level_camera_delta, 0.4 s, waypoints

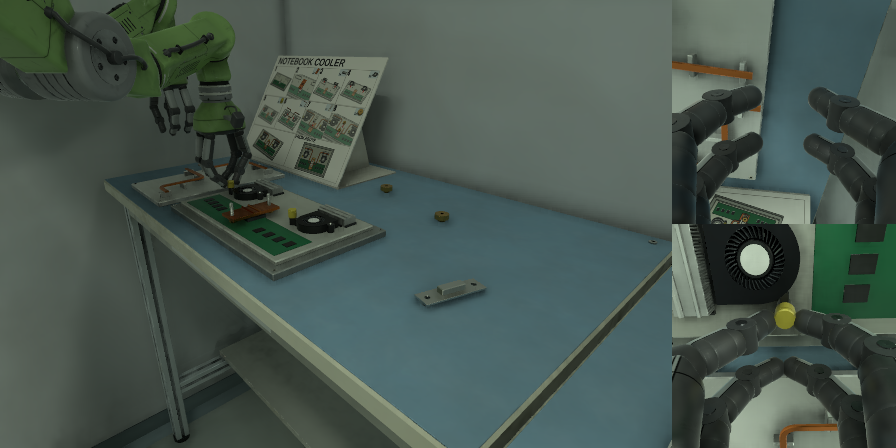R -225 244 830, 0 100 0, -76 0 -65, 10, tips 19 -12 147, 18 14 147, -18 6 146, -18 -7 146. L -382 175 1019, 0 100 0, -74 0 68, 29, tips 18 23 146, 18 -22 147, -18 -23 146, -18 23 146. Base. Camera 283, 0 39 92, 100 1 0

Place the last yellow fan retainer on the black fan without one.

R500502500500500500509t500494500i500506500m500508500r500492500 L500500500t500500500i500500500m500500500r500500500 B500500500
